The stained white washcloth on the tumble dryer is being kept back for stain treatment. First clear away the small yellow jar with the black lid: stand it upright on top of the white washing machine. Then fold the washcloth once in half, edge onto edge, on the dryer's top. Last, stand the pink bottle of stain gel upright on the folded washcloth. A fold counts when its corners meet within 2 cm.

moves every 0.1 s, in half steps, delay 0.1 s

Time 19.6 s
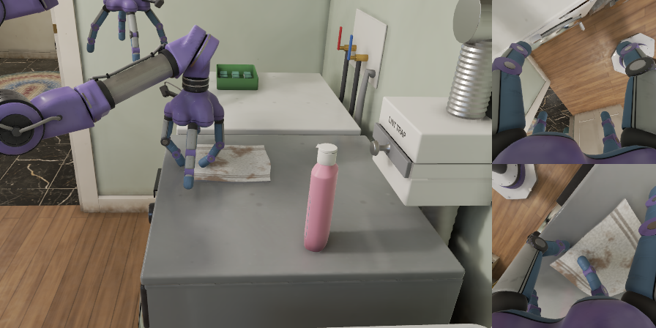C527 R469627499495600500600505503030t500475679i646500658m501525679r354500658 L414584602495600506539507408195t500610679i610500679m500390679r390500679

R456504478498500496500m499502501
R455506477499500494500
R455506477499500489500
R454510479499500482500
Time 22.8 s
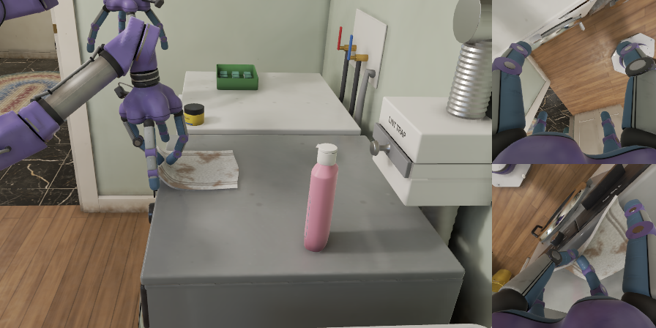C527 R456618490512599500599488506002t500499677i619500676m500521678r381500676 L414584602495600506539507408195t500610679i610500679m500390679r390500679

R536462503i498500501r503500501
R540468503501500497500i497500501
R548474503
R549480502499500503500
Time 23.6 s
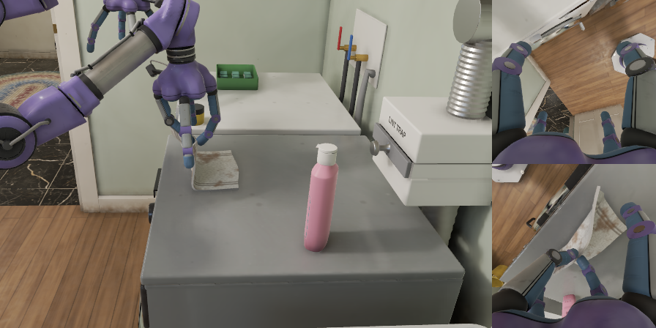C527 R476609491502600500600498507002t500499677i616500677m500521678r384500677 L414584602495600506539508408195t500610679i610500679m500390679r390500679

R549510502499500528500
R542514502500500525500
R535516501501500522500
R534520504501500518500
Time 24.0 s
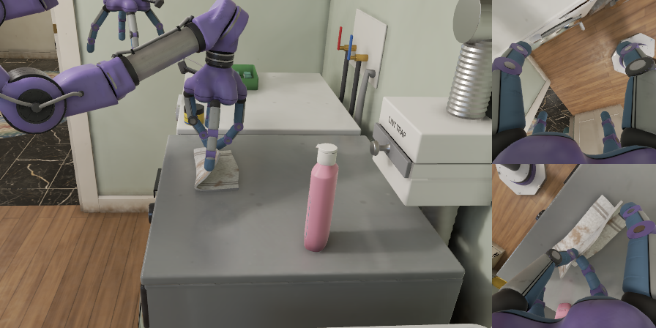C527 R485612492482598498598518507002t500499677i616500677m500520678r384500677 L414584602495600506539508408195t500610679i610500679m500390679r390500679

R536526503500500509500
R535532501
R533540502500500496500
R531544503501500490500
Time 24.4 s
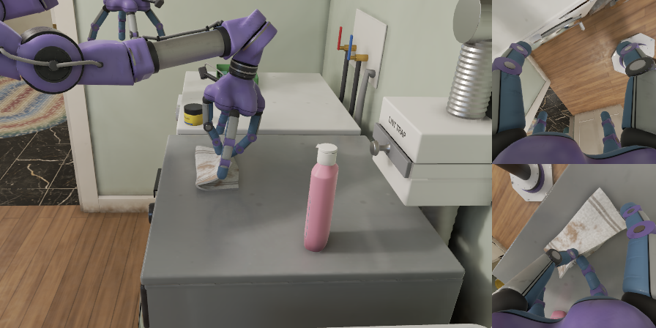C527 R491618492477597498597523506002t500499677i616500677m500520678r384500677 L414584602495600506539508408195t500610679i610500679m500390679r390500679

R527546503501500486500
R522538502501500486500
R511522503
hold
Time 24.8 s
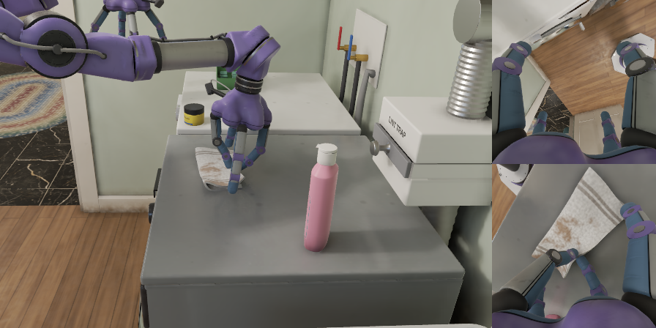C527 R495625492484599499598516506002t500499677i616500677m500520678r384500677 L414584602495600506539507408195t500610679i610500679m500390679r390500679

R501502502500500496500
hold
hold
hold
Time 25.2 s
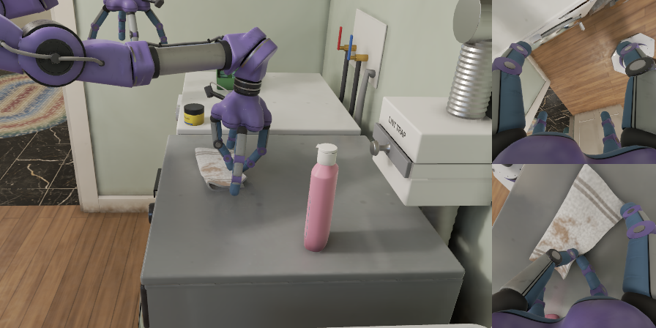C527 R496625492486599499599514506002t500499677i616500677m500521678r384500677 L414584602495600506539507408195t500610679i610500679m500390679r390500679

Rt500507495i501500499m500485492r499500499
Rt500495499i512500494m500492496r488500494
Rt500480502i517500491m500503500r477500486
Rt500475502i523500486m500509501r478500487
Rt500478502m500512503r484500489
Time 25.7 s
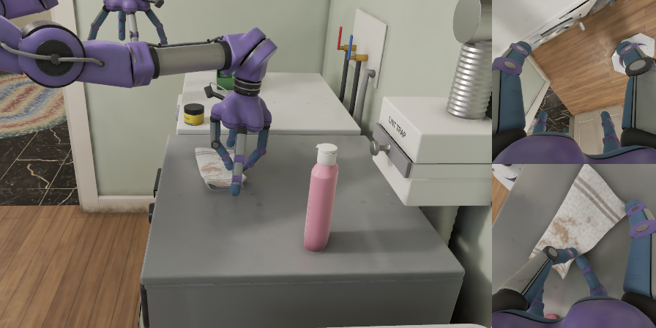C527 R496626492486599499599514506012t500487678i628500670m500519677r369500669 L414584602495600506539507408195t500610679i610500679m500390679r390500679

Ri514500489m500507502r489500491
Rt500496500
hold
R500492500
